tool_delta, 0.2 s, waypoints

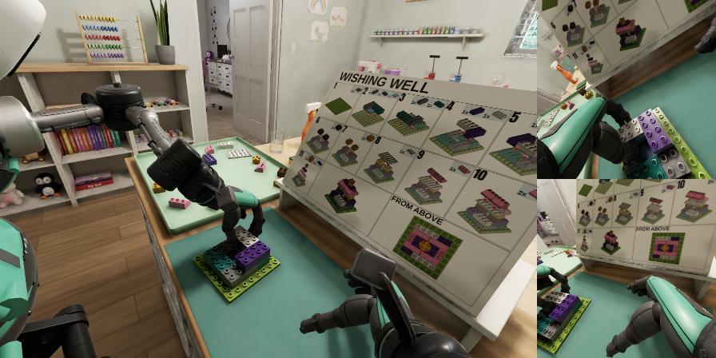R 108 329 232, -49 72 50, 72 0 70, 96, tips 15 -12 123, 21 106 124, 4 106 125, -13 107 122, -28 104 102. L -37 352 386, 6 100 -3, -72 2 -70, 25, tips 15 -26 124, 23 -66 125, 6 -66 124, -10 -43 56, -22 -41 51. Camera 393, 2 48 88, 100 -4 0

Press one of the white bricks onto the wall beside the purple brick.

R499502500500499500500 L500500504499499500485t503473491i498514496m499512497r500500500l501500500
